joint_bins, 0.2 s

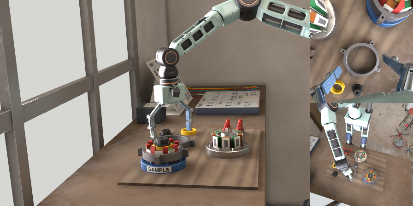R joints 10 63 39 73 -41 58 -99, 628 123 54, 0 0 -100, 72 70 0, 138. Torso joints 381. Base. Camera 272 1652 495, 26 -95 -20, -97 -25 -6

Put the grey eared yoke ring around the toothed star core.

128 130 127 128 127 127 128 255 128 128 128 128
